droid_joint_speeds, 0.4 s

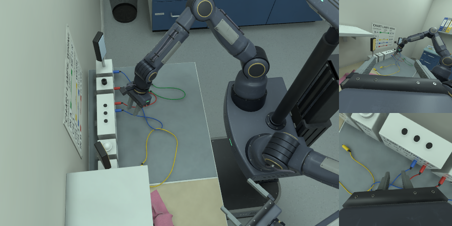R joints 9 45 26 89 -45 40 2, 587 -108 91, 30 21 -93, 57 -82 0, 32. L joints -40 -48 -72 109 25 77 90, 285 370 334, 58 -81 -7, -80 -58 12, 110. Torso joints 505. Base. Camera 570 619 1348, -10 -48 -87, -99 13 4

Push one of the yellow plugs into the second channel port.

[-0.35, 0.34, 0.18, -0.23, -0.09, 0.16, -0.18, 0.71, 0.00, 0.00, 0.00, 0.00, 0.00, 0.00, 0.00, 0.00, 0.001, 0.000, 0.000, 0.000]
